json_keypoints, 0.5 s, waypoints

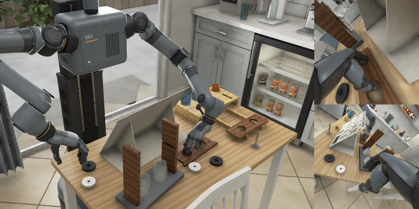R 456 -361 227, 0 0 -100, 31 95 0, 52, tips 17 12 124, 27 81 124, 6 81 125, -16 81 121. L 513 224 16, 0 -1 -100, -7 100 -1, 77, tips 17 0 123, 28 -93 125, 6 -93 124, -13 -40 67. Base. Camera 1259 -703 937, -64 58 -51, 66 75 3
{"right": {"points": [456.1, -361.3, 347.0, 444.9, -395.4, 227.0, 467.6, -327.1, 227.1], "thumb": [16.7, 12.5, 123.8], "index": [26.7, 80.9, 124.5], "middle": [5.6, 81.0, 124.6], "ring": [-15.6, 81.1, 121.4]}, "left": {"points": [512.5, 225.2, 135.6, 509.6, 272.5, 15.3, 516.1, 176.1, 16.0], "thumb": [16.7, 0.0, 123.4], "index": [27.8, -93.3, 124.7], "middle": [5.6, -93.0, 124.4], "ring": [-13.1, -40.0, 66.8]}, "base": [0.0, 0.0, 0.000]}

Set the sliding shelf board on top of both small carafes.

{"right": {"points": [456.7, -361.2, 346.7, 445.4, -395.5, 226.7, 468.1, -327.0, 226.7], "thumb": [16.8, 12.6, 123.8], "index": [26.2, 81.0, 124.4], "ring": [-15.7, 81.2, 121.4]}, "left": {"points": [512.8, 225.0, 135.6, 510.0, 267.2, 15.4, 515.8, 181.8, 15.8], "thumb": [16.7, -6.0, 123.4], "index": [27.8, -88.3, 124.7], "middle": [5.6, -88.3, 124.5], "ring": [-13.5, -40.0, 66.2]}}
